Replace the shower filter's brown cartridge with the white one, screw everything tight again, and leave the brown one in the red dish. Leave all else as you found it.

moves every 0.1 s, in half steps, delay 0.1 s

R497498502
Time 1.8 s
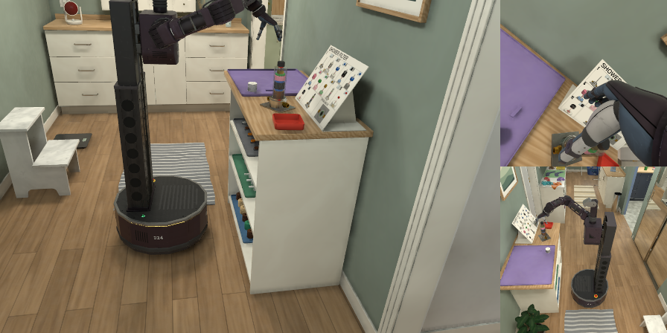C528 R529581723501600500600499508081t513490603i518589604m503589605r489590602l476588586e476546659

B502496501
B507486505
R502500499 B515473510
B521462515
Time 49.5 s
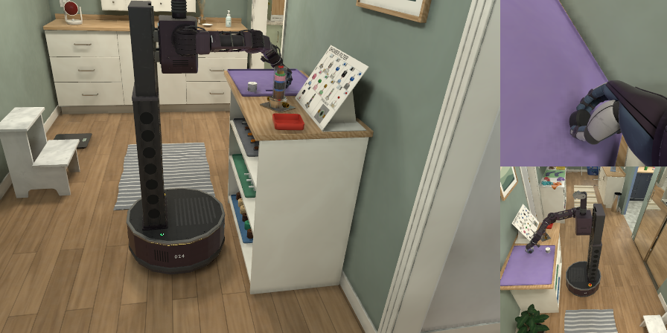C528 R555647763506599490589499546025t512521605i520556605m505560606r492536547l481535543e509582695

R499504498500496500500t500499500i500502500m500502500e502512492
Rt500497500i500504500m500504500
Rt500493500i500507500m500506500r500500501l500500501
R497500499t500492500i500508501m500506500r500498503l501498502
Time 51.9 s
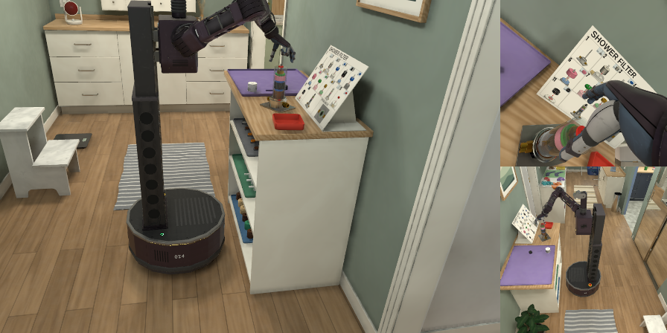C528 R542598693502600500600498507081t512492604i520587605m505587605r492534555l482533550e502537627

hold
R499498498
hold
hold
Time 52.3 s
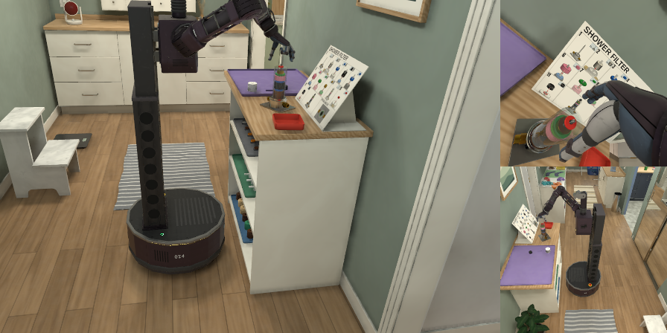C528 R542597691501600500600499506081t512492604i520587605m505587605r492534555l482533550e501536625

R497522502
R497544504t500506501i500495501m500496500
R500554504i500494501
R502548503m500495500
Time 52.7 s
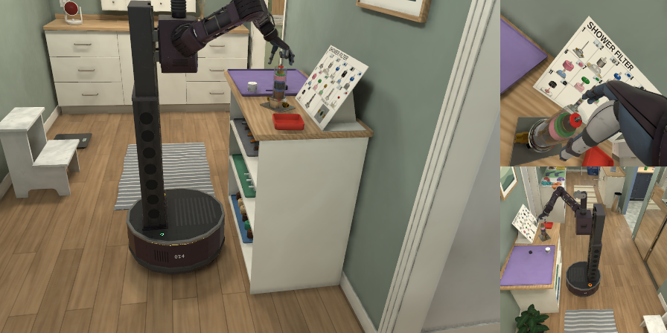C528 R542605691501600499600499506074t513497605i520582605m505584605r492534555l482533550e503539626

R500536500t500501500i500499500m500500499
R497522499t500504500i500498500m500498500r500500499
Rt500503500i500496500m500496500r500499500
R497502502t500510500i500489500m500487501
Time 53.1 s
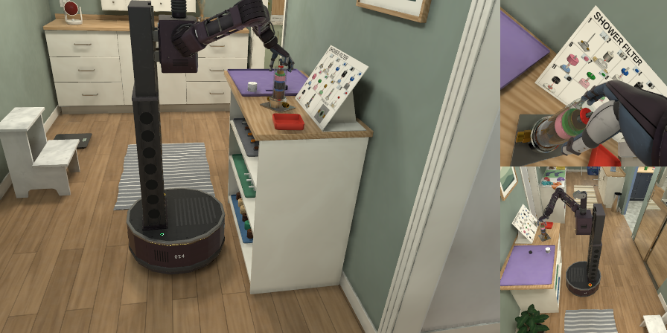C528 R542609691501600499600499506068t513500605i520580606m505582605r492534555l482533550e505542626

Rt500510500i500489500m500488500
Rt500509500i500491500m500489500
Rt500498500i500502500m500502500r500501500
Rt500502500i499501500m500500499r500501498l501500499
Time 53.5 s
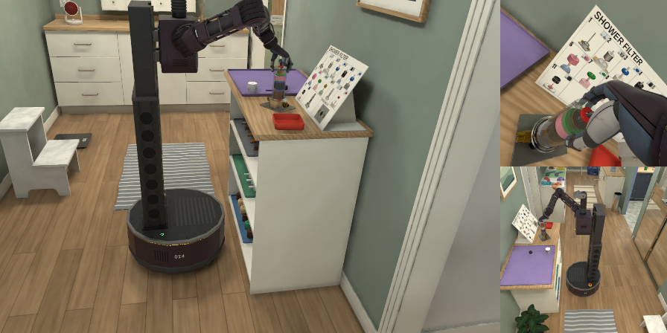C528 R542609691501600499600499506055t513505605i520573606m505574606r492534555l482533550e505542626

Rt500507500i499499500m500499499r500500497l501500498
Rm500497499
Rt500509500i500493500m500494500r500500498l501500498
R499496503t500509499m500493499r500500498l500500498
R499486503r500500498
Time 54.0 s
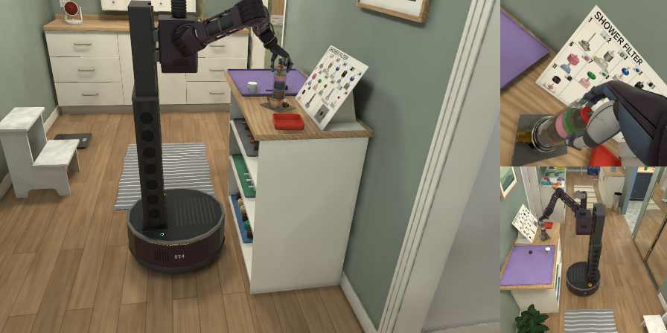C528 R542609691501600499600499506052t513508605i520572606m505573605r492534552l483533547e505542626

R497472502r500500498l500500498e487482498
R497448502r500500498e479472496
R499424503t501510500m500495500r500500498l500501498e474464494
R499402503e470460492
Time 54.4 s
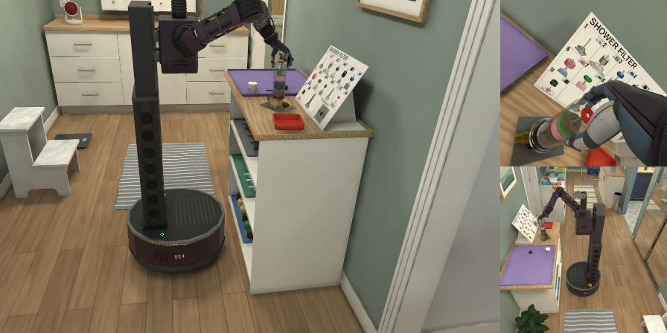C528 R542600691501600500600499506052t513507605i520572606m505572605r492533550l482533545e502537626

R498386501e465456494
R498382501r500501499l500501498e455444502
R498382501e454442508
R498386505e454444516
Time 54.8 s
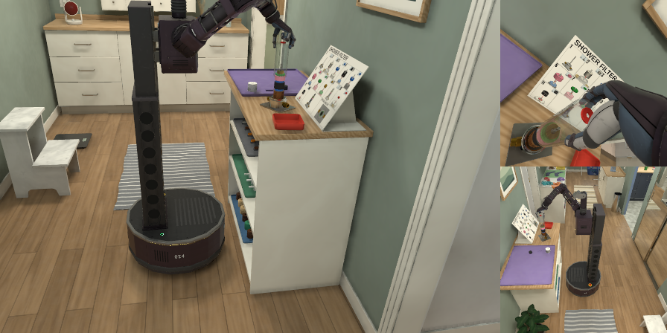C528 R542577691501600500600499506052t513507605i520572606m505572605r492534548l482535543e493527626

R501400513r499501499e465456524
R515434535500498500500e491472542
R530472561500496500500e518488561
R543518586500492500500e538506577
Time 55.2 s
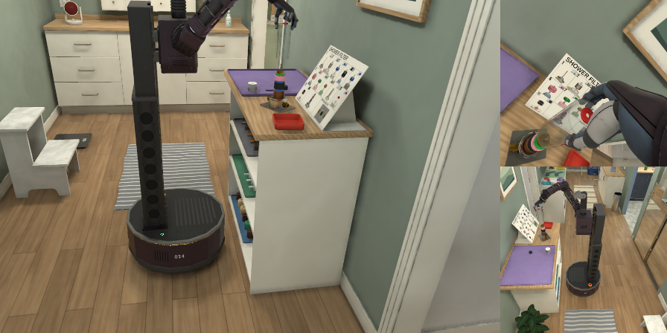C528 R545563697501600500600499507052t513507605i520572606m505572605r491535548l482535543e491520634

R548548599500490500500e548520586
R549568601499488498500r500501499
R551576600501486497500
R547580597502484499500
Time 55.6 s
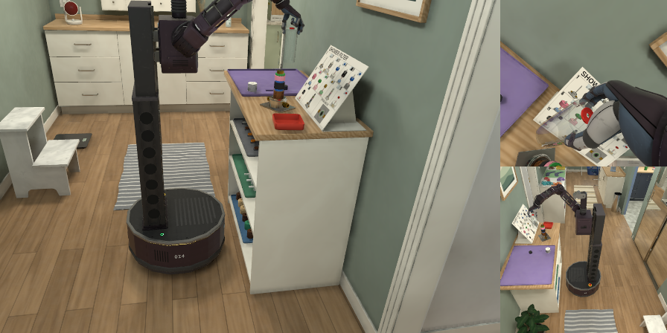C528 R555574717500600499599500516052t513507605i520572606m505572605r491536547l482535543e501526652

R546582594502484499500
R545586592501484497500
R544588590501484497500
R543590586501484497500
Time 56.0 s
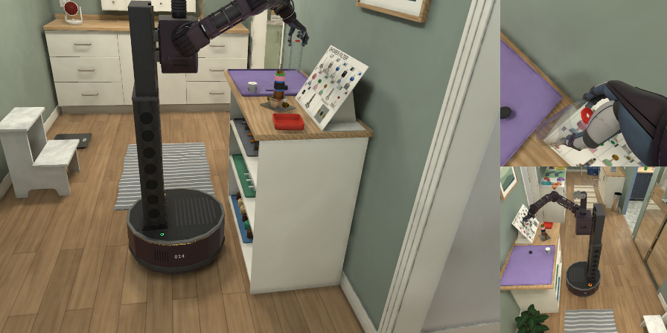C528 R565591735500600499596500527052t513507605i520572606m505572605r491536547l482535543e509540669

R541590582501486497500
R537586574501488497500e514606579
R532580565e503612574
R523566545502498499500e495590560
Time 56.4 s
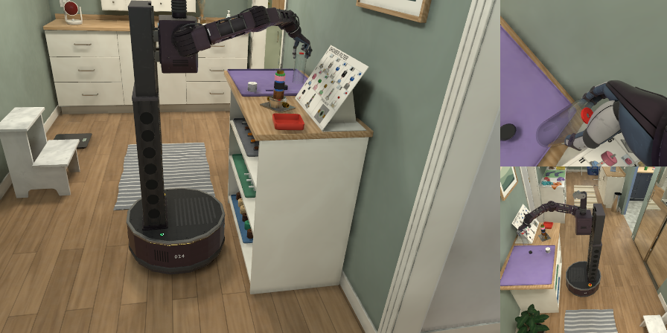C528 R573608750500600499594500534052t513507605i520572606m505572605r491536547l482535543e512560685

R513548527e491562542
R504524511
R499510503
hold
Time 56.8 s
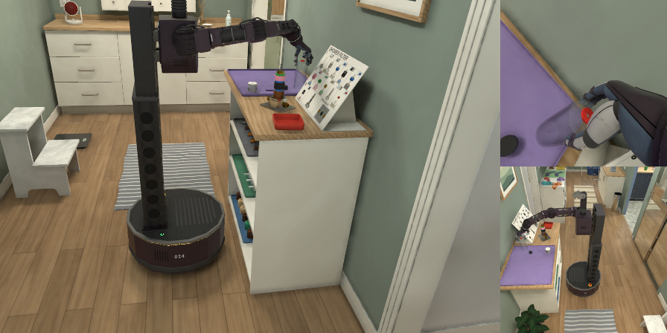C528 R575615754501600500594499534052t513507605i520572606m505572605r491536547l482535543e511568691

hold
hold
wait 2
R499496498
hold
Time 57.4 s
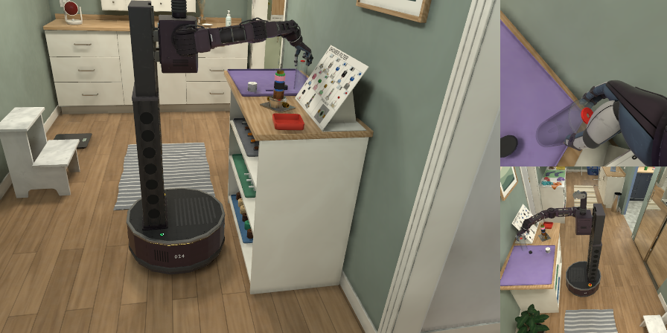C528 R575615754501600500594499534052t513507605i520572606m505572605r491536547l482535543e511569691

hold
hold
R498506501497498499500
R500514500496498497500
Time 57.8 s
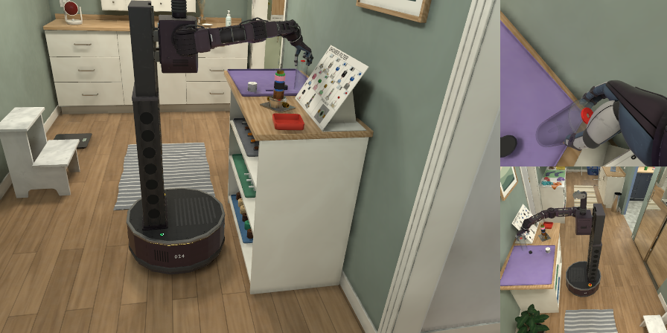C528 R575615754501600500594499534052t513507605i520572606m505572605r491536547l482535543e511569691

R500514500496500497500
R498510501t500508500i499496500m500496500
R498504501499498498500t500503500i500499500m500499500e502516499
R498500501500496500500t500499500i500501500m500501500
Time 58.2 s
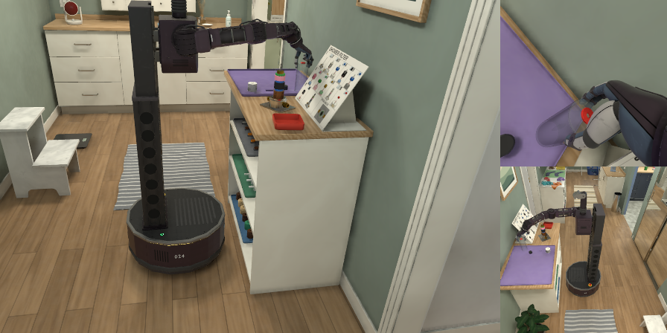C528 R576618754502600498594499535052t513507605i520572606m505573606r491536547l482535543e511571692

R499498498500496500500t500497500i500503500m500503500
R497498499t500495500i500505500m500505500
R497488499t500487499i500513500m500512500r500500503l500500502
R496474500t500493500i500507500m500507500r500499503l500499503
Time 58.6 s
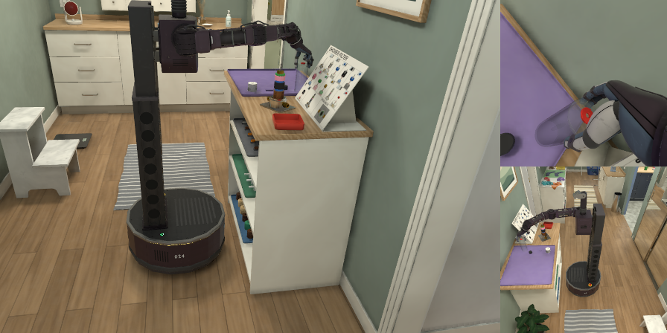C528 R576618754502600498593499537060t513503605i520576606m505576606r491536547l482535543e511572691

R495448496500502500500t500493499i500505499m500506499r500498506l500498505
R491428489500506500500t500502500i499498500m500498500r500498507l501498506
R476428461500520500500i500501499r500499505
R460436433500534500500t500505500i500500498m500495500
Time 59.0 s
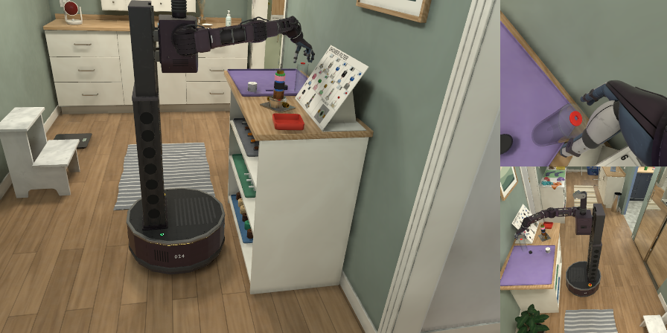C528 R575607752502600498594499534072t513497605i520579607m505583605r492533554l482533548e512564686

R448452407502556499500t500504500i500498498m500496500e513420408
R442466393503574501500t499500500i500500499m500501500e490396428
R438478386501586502500t500506500i500503500m500497500r500500499e471390448
R436484382499592503500t500504500i500497500m500495500r500500501e458396466
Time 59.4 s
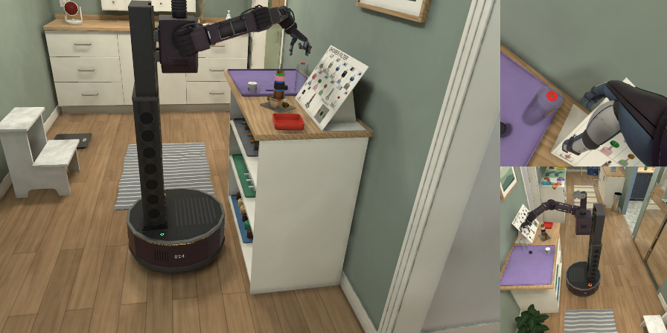C528 R565598733502600499600498494067t513500605i520579606m505580606r491534555l482533550e512545670

R436488382499594503500t500504500i500491500m500496500r500500501e449402483
R439490383499592503500t500504500i500492499m500495500e445412492
R440494385498584501500t500501500i500504500m500499500r500500499e448428485
R439498387498572501500t500507500i500503500m500496500l500500499e455442473
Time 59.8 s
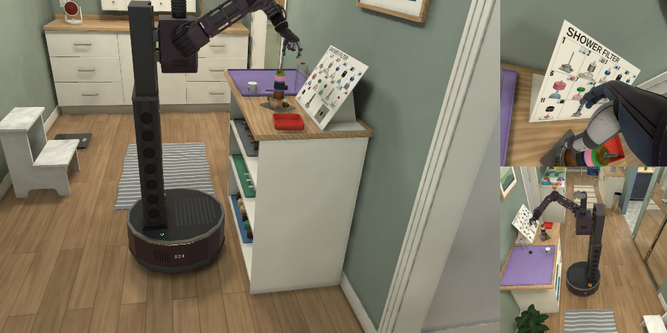C528 R552596709501600499578499437055t513505605i520572606m505574606r492534556l482533550e502528666

R446500404498550501500t500499500i500501500m500500499r500500499l500501500e468458463
R459500427499526503500t500503500i500495500m500498500e478472460
R476502456499510503500t500507499i500493499m500496499r500500498l500501498
Rt500510499i500493499m500494499
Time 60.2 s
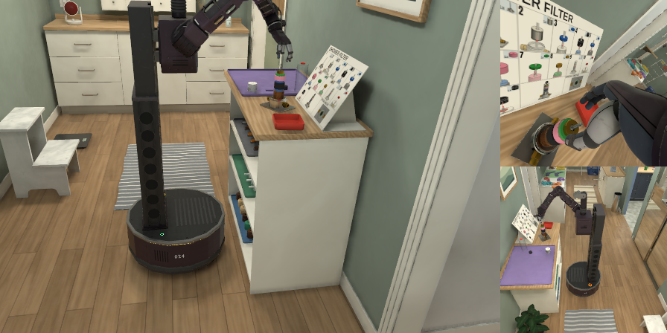C528 R542596691500600499556499417052t513508605i520573606m505572605r492534555l482533550e497521659

R497500499t500499500i500499500m500499500r500500501l500499501
hold
Ri500502500
R497506502
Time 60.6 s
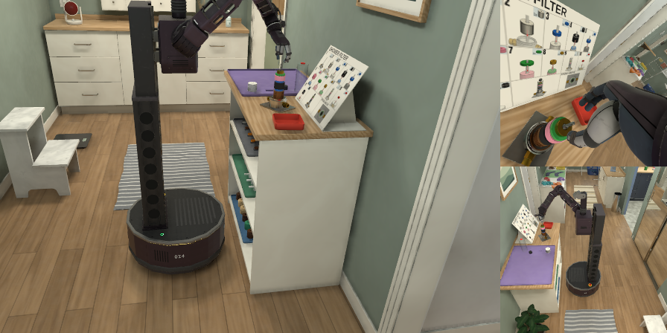C528 R542596690500600499556499417048t513510605i520571606m505570605r492533555l482533550e497521659

R497528502
R498550501t500502500i500499500m500499500
R499558503t501517498i500492500m500492499r500500499l500501499
R499552503t500504500i500498500m500498500r500501500
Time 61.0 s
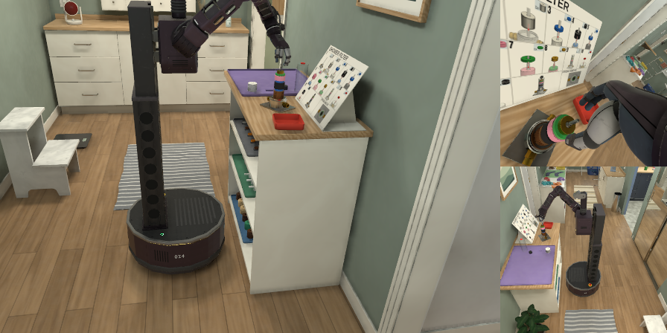C528 R542603690500600499555499417048t513509605i520570605m505570605r492534556l482532550e500525660

R498536501t501523495i499487498m500488497r500500498l500500498
R496520500t499502500i500495500m500495500r500500501l501500500
R497508502t499498501m500491501
Rt499494501i501498501m500498502r500500501
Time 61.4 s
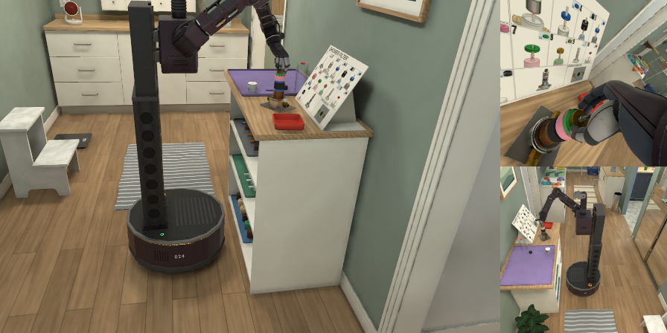C528 R541610690500600499556499417027t513521604i519560605m505560604r492534555l482533549e502527662

Ri500496501m500503501
R498500501500486500500t500504500i500499500m500499500
R497500502500442500500t503528491i499489496m499488495r500500498l500500499
R497498502500398500500t506546477i497478491m499477490l500500498e499496411
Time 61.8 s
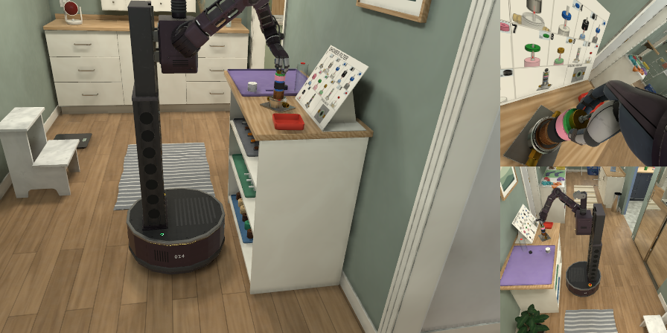C528 R542610690500600499562499421028t513518605i520559606m505559605r492534556l483533550e501526658

R494500501502376499500t507550466i497472487m499474486r500500497e510526366
R494500501503370501500t505546471i497477491m500475487l500500498e521574332
R493500499503370501500t501540477i499479492m500476488r500500498l500500498e513600330
R495498498502376499500t499534482i500481493m501479491r500500498e499604354
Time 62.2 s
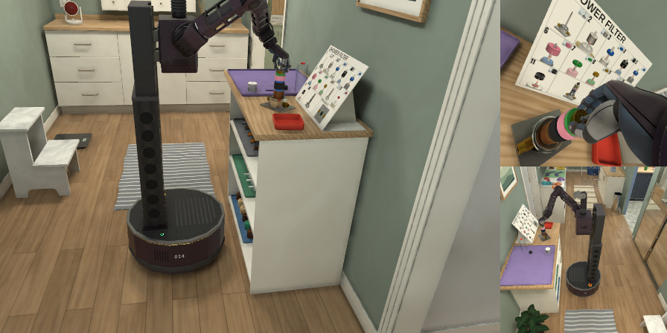C528 R542610691500600499600500494019t519525603i517557604m503557605r492534553l482533547e504537630

R495500498502386499500t496530485i501483494m501482492r500500498l501500498
R495500498500394500500t494523490i498488496m500485494r500500498
R496500497500402500500t493515495i499492498m501489496r500500498l500501498
R499500498500408500500t493509497i499495499m502491497r500500498e494528473
